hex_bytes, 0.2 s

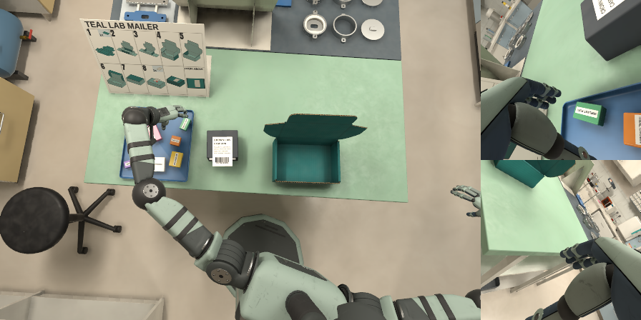R 795 971 24, -10 98 14, -56 -17 81, 81, tips 12 -10 103, 18 88 105, 3 90 106, -11 90 102. L -239 1025 335, 2 100 1, -85 2 -53, 81, tips 13 11 103, 18 -89 104, 3 -90 106, -11 -90 102. Base. Camera 1964, 1 98 18, 100 -1 0

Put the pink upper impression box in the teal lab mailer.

81C7C87C18127E18340008008008008008008008008008008008008007A996C7F580D7EF88F0008007D680780082080B8018278017FF81D800800800800
